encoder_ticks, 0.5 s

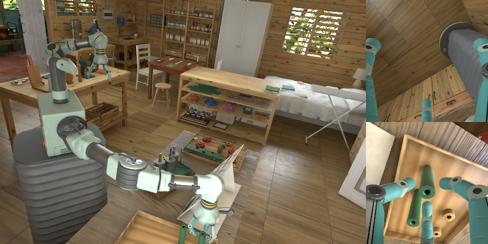R joints 107 76 -118 52 -111 101 -86, 396 -711 116, 0 0 -100, -87 -49 0, 43, tips 0 -30 147, 26 15 146, -25 15 147. L joints -2 122 27 100 -102 133 -90, 329 437 414, 0 0 -100, 44 -90 0, 142, tips 0 82 147, 71 -41 147, -71 -41 147. Torso joints 427. Base. Camera -95 -1201 910, 51 74 -43, 85 -52 10
3269,2910,708,2641,783,3194,1072,43,0,-30,147,26,15,146,-25,15,147,2026,3434,2356,3181,883,3566,1025,142,0,82,147,71,-41,147,-71,-41,147,427,0,0,2048

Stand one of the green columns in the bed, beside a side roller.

3249,2912,714,2642,799,3171,1081,38,0,-25,147,23,13,146,-21,13,147,2027,3434,2356,3182,883,3566,1025,142,0,82,147,71,-41,147,-71,-41,147,427,0,0,2048
